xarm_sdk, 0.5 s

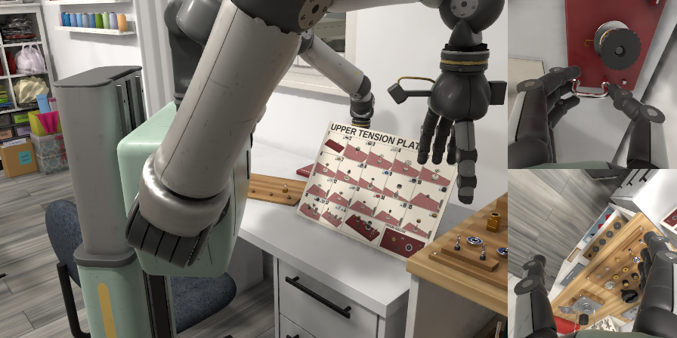R 467 -131 376, 0 0 -100, 0 100 0, 126, tips 0 -75 145, 23 74 147, 0 74 147, -23 74 147. L 423 673 69, -2 -2 -100, 66 75 -3, 45, tips 0 29 145, 23 -24 146, 0 -34 147, -23 -24 145. Base. Camera 261 -788 629, -12 93 -35, 99 11 -4
right.set_servo_cartesian([466.9, -130.7, 376.4, -179.9, -0.1, 180.0])
right.set_gripper_position(850)
right.move_thumb(0.0, -75.3, 145.1)
right.move_index(23.0, 73.6, 146.7)
right.move_middle(0.0, 73.6, 146.7)
right.move_ring(-23.0, 73.6, 146.7)
left.set_servo_cartesian([422.9, 673.5, 69.1, -178.3, -0.1, 138.6])
left.set_gripper_position(306)
left.move_thumb(0.0, 29.3, 145.0)
left.move_index(23.0, -24.0, 145.6)
left.move_middle(0.0, -33.7, 146.8)
left.move_ring(-23.0, -24.4, 145.3)
base.move(0.0, 0.0, 0.0)

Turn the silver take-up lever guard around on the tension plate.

right.set_servo_cartesian([466.8, -130.9, 376.4, -179.9, 0.0, 180.0])
left.set_servo_cartesian([422.6, 671.9, 65.1, -178.5, -0.5, 139.1])
left.set_gripper_position(212)
left.move_thumb(0.0, 27.8, 144.4)
left.move_index(23.0, -26.2, 146.5)
left.move_middle(0.0, -26.7, 146.1)
left.move_ring(-23.0, -26.9, 146.2)
